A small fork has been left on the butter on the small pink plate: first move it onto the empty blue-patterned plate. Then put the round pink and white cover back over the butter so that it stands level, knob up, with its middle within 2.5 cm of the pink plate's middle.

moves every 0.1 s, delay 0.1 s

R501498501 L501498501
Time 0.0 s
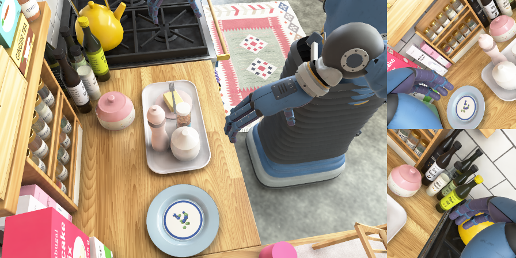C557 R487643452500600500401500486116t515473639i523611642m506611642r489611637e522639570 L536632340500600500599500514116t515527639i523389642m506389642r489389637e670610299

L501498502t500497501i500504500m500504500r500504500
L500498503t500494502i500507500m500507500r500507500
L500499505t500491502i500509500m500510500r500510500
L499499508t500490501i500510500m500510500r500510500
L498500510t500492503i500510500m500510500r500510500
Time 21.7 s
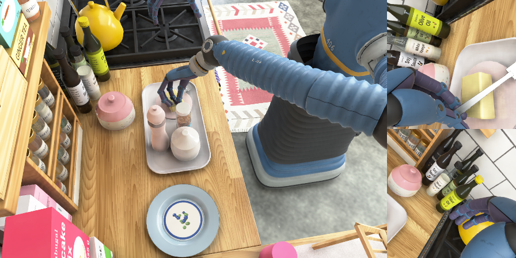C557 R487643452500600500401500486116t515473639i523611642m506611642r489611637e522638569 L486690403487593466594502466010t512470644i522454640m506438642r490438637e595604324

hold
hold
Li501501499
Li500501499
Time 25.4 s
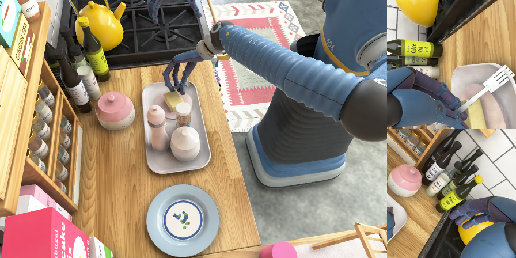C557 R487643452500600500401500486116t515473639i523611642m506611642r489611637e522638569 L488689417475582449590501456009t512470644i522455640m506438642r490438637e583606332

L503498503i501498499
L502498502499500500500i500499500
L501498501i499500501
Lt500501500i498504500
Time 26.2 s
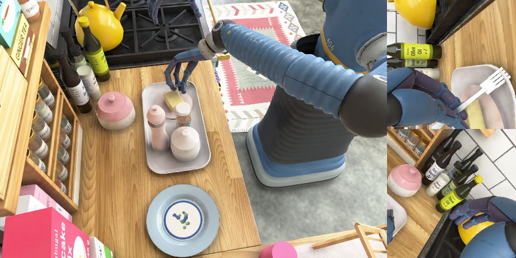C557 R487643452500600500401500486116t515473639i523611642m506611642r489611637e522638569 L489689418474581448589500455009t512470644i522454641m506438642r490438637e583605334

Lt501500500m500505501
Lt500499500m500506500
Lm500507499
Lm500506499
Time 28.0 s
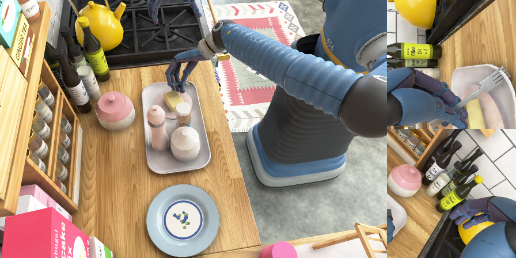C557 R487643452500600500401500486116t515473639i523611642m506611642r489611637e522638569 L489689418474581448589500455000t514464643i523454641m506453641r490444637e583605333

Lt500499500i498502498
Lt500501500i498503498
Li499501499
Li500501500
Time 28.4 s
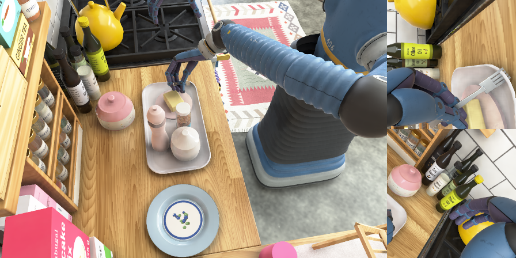C557 R487643452500600500401500486116t515473639i523611642m506611642r489611637e522638569 L489689418474581448589500455000t513465643i521454640m506453641r490444637e583605334

Li501500500
hold
L500497500
L500497499501500500500i500501500
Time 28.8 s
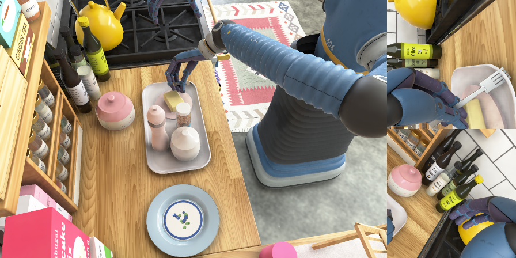C557 R487643452500600500401500486116t515473639i523611642m506611642r489611637e522638569 L489689418474581448589500455000t513465643i522453640m506453641r490444637e583605334

L499495497
L499494496502499500500
L498492495502498499500
L498492495502498499500
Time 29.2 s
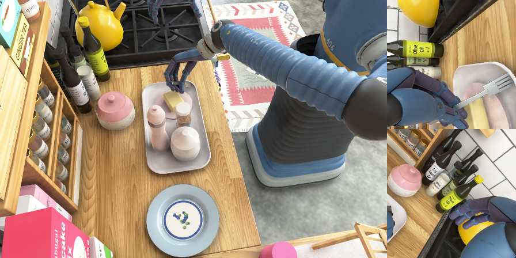C557 R487643452500600500401500486116t515473639i523611642m506611642r489611637e522638569 L488688416475582449590500456000t513465643i523453641m506453641r490444637e584605332

L499491495502499499500
L500491495502499499500
L501493497502499499500
L501495499i499502499
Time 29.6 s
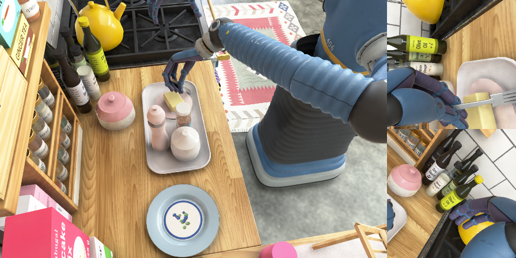C557 R487643452500600500401500486116t515473639i523611642m506611642r489611637e522638569 L488685414477584451591500458000t513465643i523453641m506453641r490444637e587605330

L501496501i499503498
hold
Lt500501500i500501499
Li500501500
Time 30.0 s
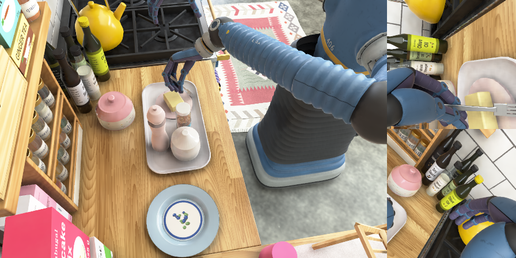C557 R487643452500600500401500486116t515473639i523611642m506611642r489611637e522638569 L488684414478585452591500458000t513466643i522454640m506453641r490444637e587605330

Li500500501
Lt500499500
Lt499507500i501493501
Lt498510500
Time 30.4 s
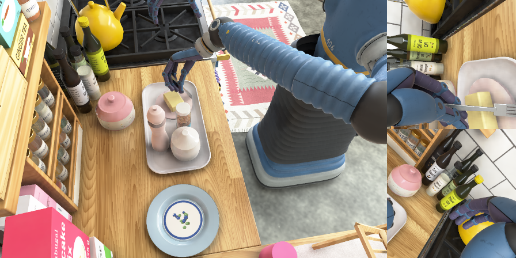C557 R487643452500600500401500486116t515473639i523611642m506611642r489611637e522638569 L488684414478585452591500458000t513466644i522453641m506453641r490444637e587605330

hold
Lt499505500
hold
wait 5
L500498501501499500500
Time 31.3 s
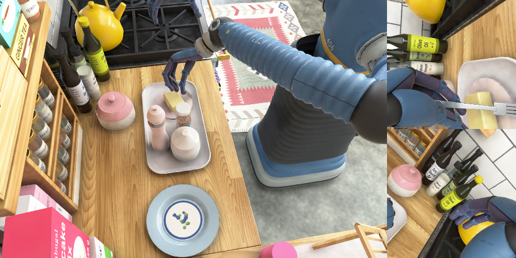C557 R487643452500600500401500486116t515473639i523611642m506611642r489611637e522638569 L488684414478585452591500458010t511475644i523446642m506454640r490444637e587605330

L500498501503499500500
L501498502504498500500
L501498502505496500500
L501498502507495501500e497511495
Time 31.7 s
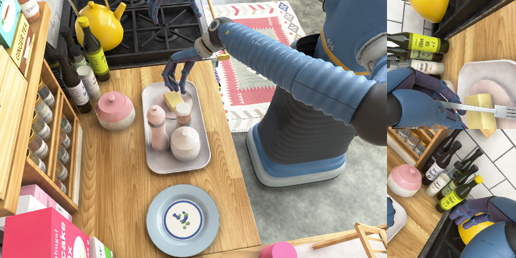C557 R487643452500600500401500486116t515473639i523611642m506611642r489611637e522638569 L488684414479587455592502460010t511475644i523446642m506454640r490444637e587606329

L501499502508495501500
L501500502509495501500
L501498503509494501500
L502498504509494501500
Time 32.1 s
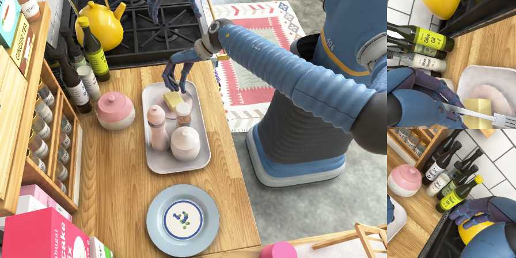C557 R487643452500600500401500486116t515473639i523611642m506611642r489611637e522638569 L488685415481592465595507468010t511475644i523446642m506454640r490444637e588609327

L501499504509495501500
L501499503508496500500
L501498502506496500500
L501497503504497501500
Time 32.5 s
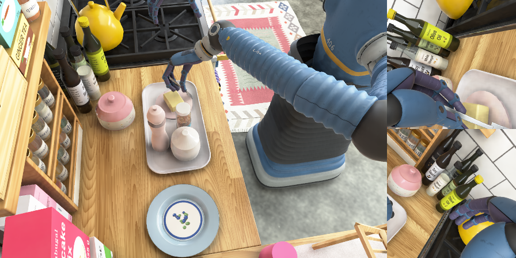C557 R487643452500600500401500486116t515473639i523611642m506611642r489611637e522638569 L488685417483595475597511477010t511475644i523446642m506454640r490444637e589611324

L500498503503498501500
hold
L501498501
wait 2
Li500503501m500497502
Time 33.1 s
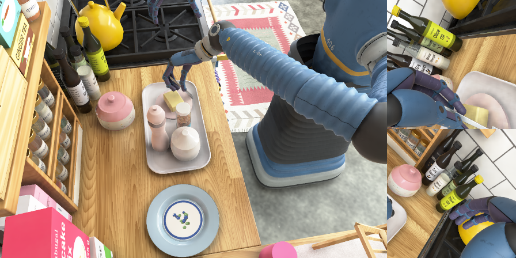C557 R487643452500600500401500486116t515473639i523611642m506611642r489611637e522638569 L488685417483596478597513480010t511475644i523446642m506454640r490444637e589612324

hold
hold
hold
hold
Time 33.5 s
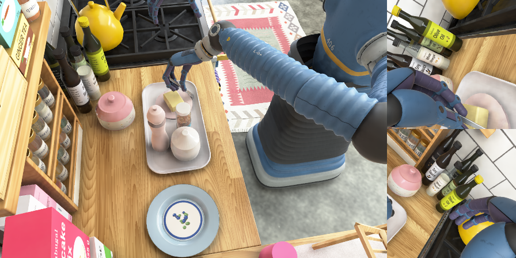C557 R487643452500600500401500486116t515473639i523611642m506611642r489611637e522638569 L488685417483596478597513480010t511475644i523449643m506451642r490444637e589612324

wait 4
L501498501500500499500
L501498501501499499500
L500498501503497498500
L500498501504495496500
L500497501505494495500
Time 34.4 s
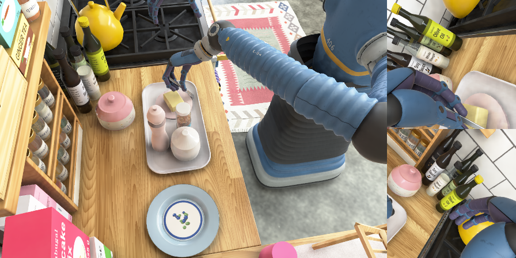C557 R487643452500600500401500486116t515473639i523611642m506611642r489611637e522638569 L488685417485597480598511482010t511475644i523449643m506451642r490444637e589612324

L499497501505494494500e494505502
L499498501506493493500
L499499501507492493500
L499497500507492493500
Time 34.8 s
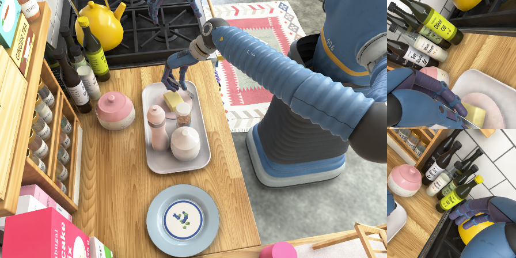C557 R487643452500600500401500486116t515473639i523611642m506611642r489611637e522638569 L488685418496599487600503492010t511475644i523449643m506451642r490444637e588613324

L500497500507492493500
L499497500506492494500
L499498500506493494500
L499497499505494495500
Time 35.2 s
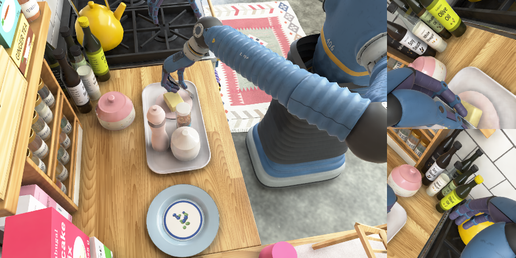C557 R487643452500600500401500486116t515473639i523611642m506611642r489611637e522638569 L488685418507600497600493504010t511475644i523449643m506451642r490444637e587614325

L500497499504495496500
L501497501503496497500
L501498502
L501498501500499499500
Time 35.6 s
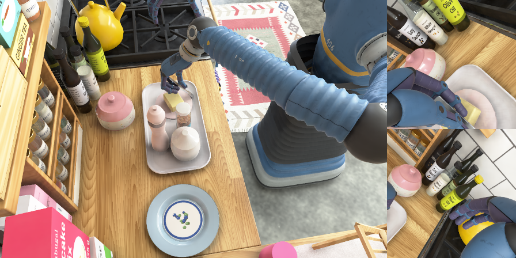C557 R487643452500600500401500486116t515473639i523611642m506611642r489611637e522638569 L488684418513599505598486511010t511475644i523449643m506451642r490444637e586614325

L501499501e495506501
L501498501500500500500
hold
L501498501
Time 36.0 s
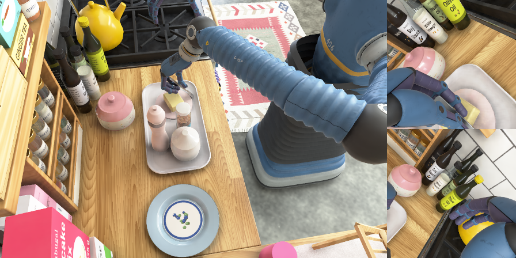C557 R487643452500600500401500486116t515473639i523611642m506611642r489611637e522638569 L488685418514599505598485512010t511475644i523449643m506451642r490444637e586615325

hold
hold
L501499502
hold
hold
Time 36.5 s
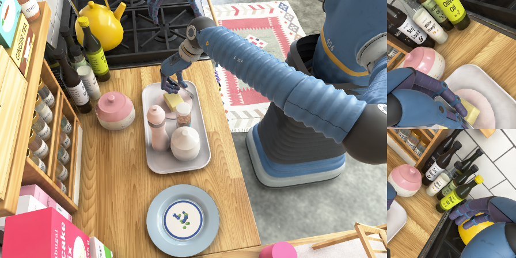C557 R487643452500600500401500486116t515473639i523611642m506611642r489611637e522638569 L488685418514599505598485511010t511475644i523449643m506451642r490444637e586615325

hold
Lt502490500i499504498m500503498
hold
Lt502490499i499504498
Lt501491499i499504498
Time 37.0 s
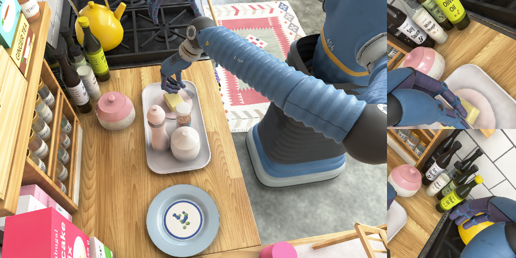C557 R487643452500600500401500486116t515473639i523611642m506611642r489611637e522638569 L488685418514599505598485511001t513468644i523452641m506453641r490444637e586615325

Lt501491499i499506497m500501499
Lt502489499i499507497m500501498
Lt503488499
Lt503486499
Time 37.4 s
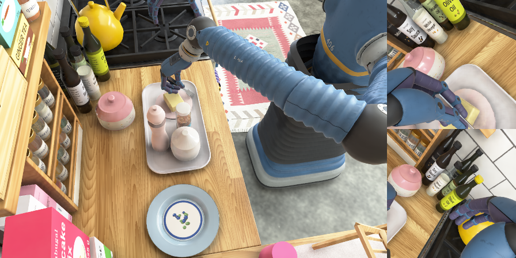C557 R487643452500600500401500486116t515473639i523611642m506611642r489611637e522638569 L488685418514599505598485511000t513465643i523452641m506453640r490444637e586615325

Lt503486499m500501500
hold
hold
Lt502495500i498506497
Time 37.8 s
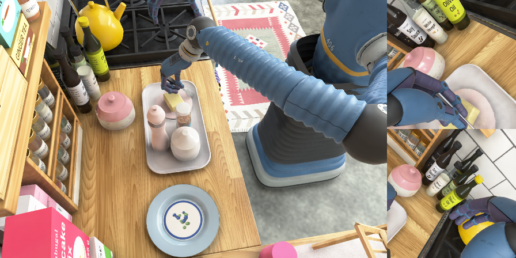C557 R487643452500600500401500486116t515473639i523611642m506611642r489611637e522638569 L488685418514599505598485511000t513463643i524451642m506452640r490444637e586615325

Lt502493500
Lt503490500
Lt503486499i498506497
Lt503487499
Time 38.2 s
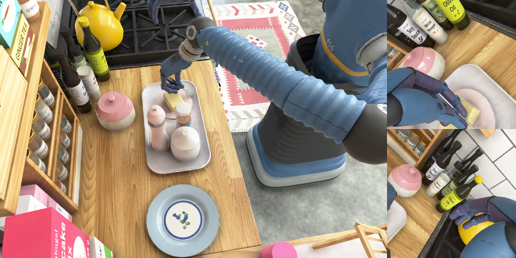C557 R487643452500600500401500486116t515473639i523611642m506611642r489611637e522638569 L488685418514599505598485511000t512463644i523451642m506452640r490444637e586615325

Lt503489499
hold
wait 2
L501497501
L501496501
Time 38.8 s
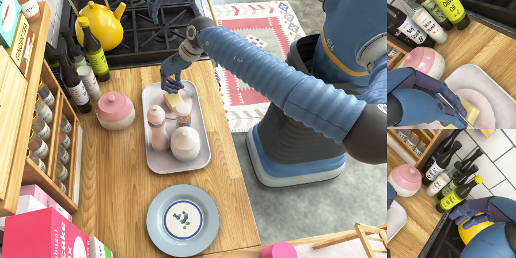C557 R487643452500600500401500486116t515473639i523611642m506611642r489611637e522638569 L488685418514599505598485511000t512463644i523450642m506452641r490444637e586615325

L501494501
L501493501
L501493501
L501494501
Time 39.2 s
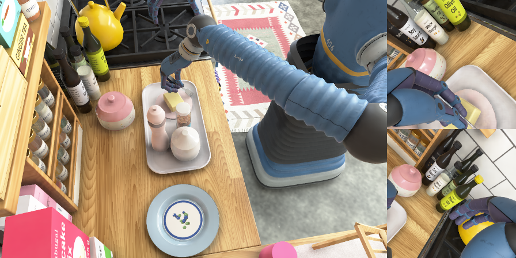C557 R487643452500600500401500486116t515473639i523611642m506611642r489611637e522638569 L488683418514599505598485511000t513463644i523450642m506452641r490444637e586615325

L501494501
L500495502
hold
hold
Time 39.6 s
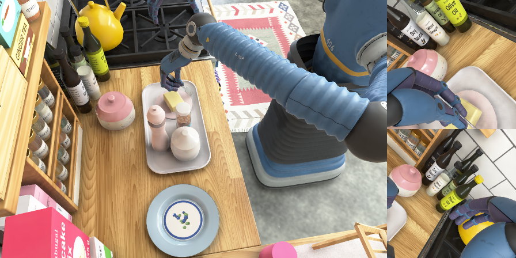C557 R487643452500600500401500486116t515473639i523611642m506611642r489611637e522638569 L488682418514599505598485511000t513463644i523450642m506452641r490444637e586614325

hold
L502497500
L503496500
L505493500
L507490500
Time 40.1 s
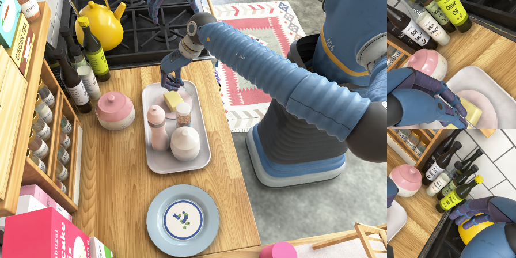C557 R487643452500600500401500486116t515473639i523611642m506611642r489611637e522638569 L488681418514599505598485511000t513463644i523450642m506452641r490444637e587614325

L508487498
L509486496
L510484493
L511482491e509501492
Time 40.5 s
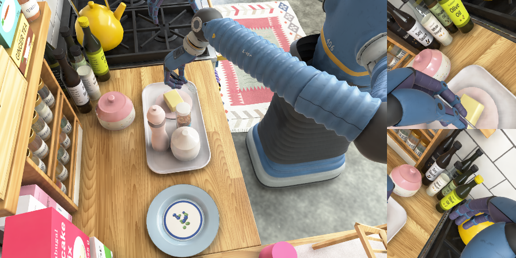C557 R487643452500600500401500486116t515473639i523611642m506611642r489611637e522638569 L491676416514599505598486511000t513463644i523450642m506452641r490444637e590612323

L513480488e511503490
L514480486
L515480482498501501500
L516480479497502502500
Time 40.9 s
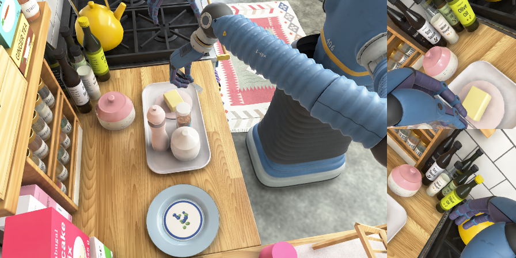C557 R487643452500600500401500486116t515473639i523611642m506611642r489611637e522638569 L497668409513599504598487511000t513463644i523450642m506452641r490444637e599611318

L515480476496503504500
L513480473495504505500e522505485
L513483468494504505500e524509483
L514486464494503505500e527511481
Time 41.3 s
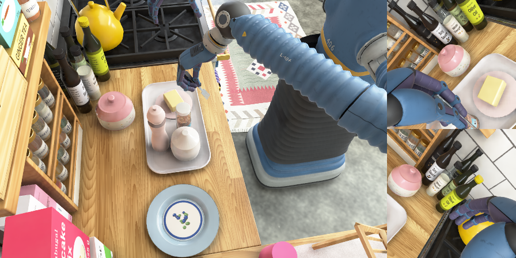C557 R487643452500600500401500486116t515473639i523611642m506611642r489611637e522638569 L502661398507600498599493507000t513463644i523450642m506452641r490444637e607611312

L512488462494504505500e527513481
L508488461494504506500e526514483
L505492460493504506500e525515484
L502495459493504506500e523517485
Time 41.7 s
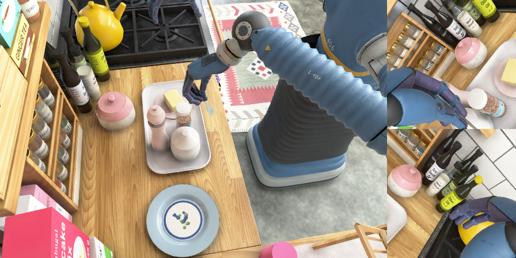C557 R487643452500600500401500486116t515473639i523611642m506611642r489611637e522638570 L506657380498599490600502502000t513463644i523450642m506452641r490444637e620616304

L499496458493504506500e522519485
L498498458493504506500e521520486
L496499458493504506500e519520488
L495500459493504507500
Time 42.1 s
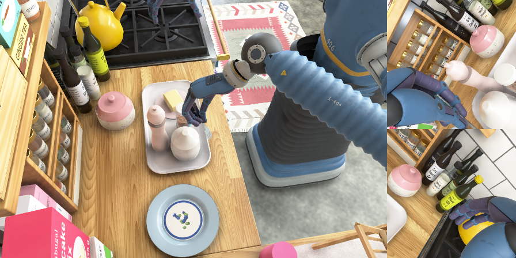C557 R487643452500600500401500486116t515473639i523611642m506611642r489611637e522638570 L504656361489597480599511495000t513463644i523450642m506452641r490444637e630624298

L493504461494504507500
L501498501500500500500
hold
L501498501
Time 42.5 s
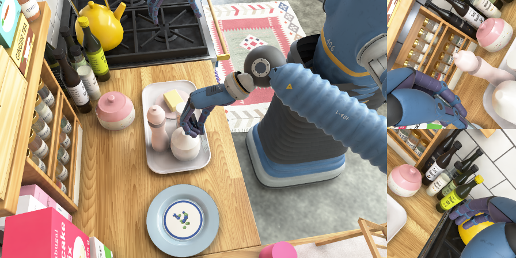C557 R487643452500600500401500486116t515473639i523611642m506611642r489611637e522638570 L503656354485596477599514492000t513463644i523450642m506452641r490444637e635628295

hold
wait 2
Le499495502
Le502486504
L501497502e504480506
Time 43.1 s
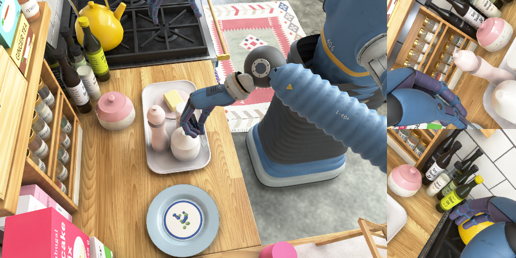C557 R487643452500600500401500486116t515473639i523611642m506611642r489611637e522638570 L503656354485596477599514492000t513463644i523450642m506452641r490444637e635627295

Le505478507
Le505477508
Le505477508
Le504475510
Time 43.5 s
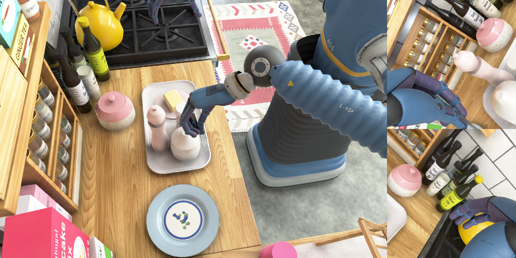C557 R487643452500600500401500486116t515473639i523611642m506611642r489611637e522639570 L503656355485596477599514492000t513463644i523450642m506452641r490444637e638618298

Le504474511
Le504473513
Le504472514
Le503471516
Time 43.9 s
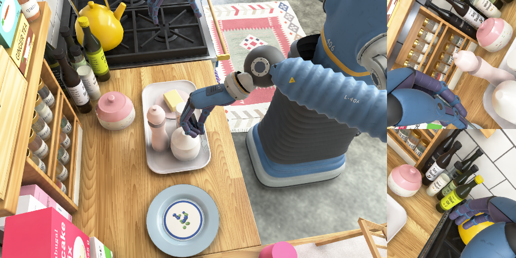C557 R487643452500600500401500486116t515473639i523611642m506611642r489611637e522638570 L503656355485596477599514492000t513463644i523450642m506452641r490444637e641607303

Le503470518
Le502470519
Le502468521
Le501467524
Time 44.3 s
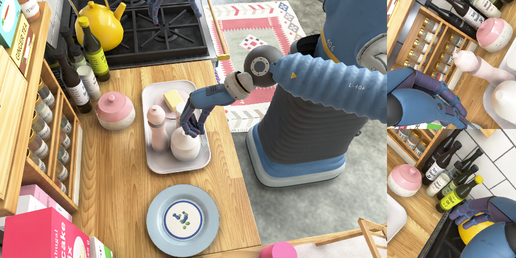C557 R487643452500600500401500486116t515473639i523611642m506611642r489611637e522639570 L503656355485596477599514492000t513463644i523450642m506452641r490444637e644594310

Le500467526
Le498468528
Le497468530
Le496476524
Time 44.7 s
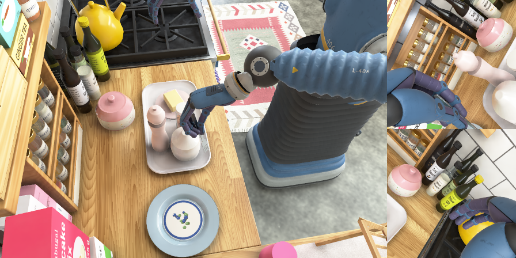C557 R487643452500600500401500486116t515473639i523611642m506611642r489611637e522638570 L503656355485596477599514492000t513463644i523450642m506452641r490444637e646580321

hold
hold
hold
L500498499e494504497
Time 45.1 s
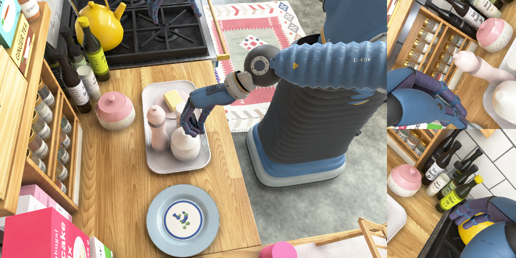C557 R487643452500600500401500486116t515473639i523611642m506611642r489611637e522638569 L503656355485596477599514492000t513463644i523450642m506452641r490444637e647573327

L499498497499499500500e494509492
L498499494499498501500e493512490
L497499490498498501500e493513489
L496499486498498501500e492516486
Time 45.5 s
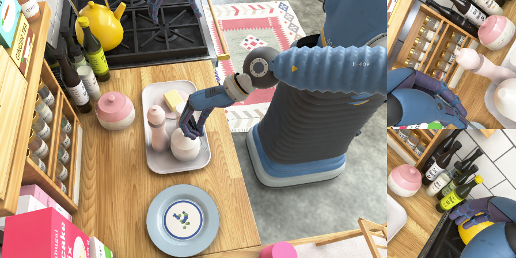C557 R487643452500600500401500486116t515473639i523611642m506611642r489611637e522638570 L502657353485596476599514494000t513463644i523450642m506452641r490444637e646576324

L495501483498497501500e491520484
L494503479497496501500e490515489
L492504476497495501500
L490503476496495501500
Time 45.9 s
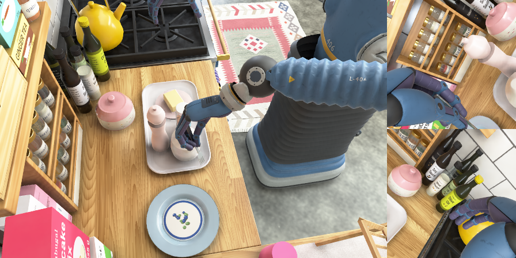C557 R487643452500600500401500486116t515473639i523611642m506611642r489611637e522639570 L499658344485595472599515498000t513463644i523450642m506452641r490444637e645583318

L490504476496495502500
L488505474496494502500
L487508471496494502500
L487510470495494502500
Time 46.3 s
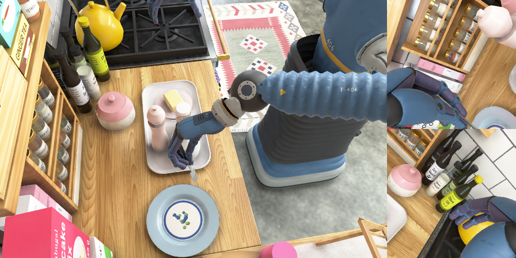C557 R487643452500600500401500486116t515473639i523611642m506611642r489611637e522638570 L494660333485593467598517505000t513463644i523450642m506452641r490444637e641583318

L489511471495494502500
L489510473496495502500
L489511475496495501500
L490511477496495501500
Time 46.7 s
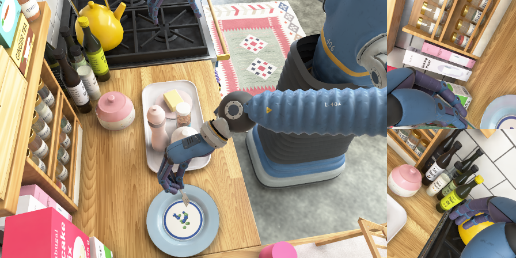C557 R487643452500600500401500486116t515473639i523611642m506611642r489611637e522638570 L489666319486591460597520512000t513463644i523450642m506452641r490444637e635585318

L491511480496495502500
L492511484497496502500
L493511487497497501500
L494508490498497501500
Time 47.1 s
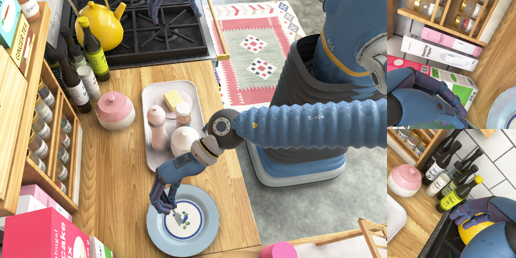C557 R487643452500600500401500486116t515473639i523611642m506611642r489611637e522638570 L484672310488588455596522518000t513463644i523450642m506452641r490444637e629588318

L496506492
L498503495
L499501497
hold
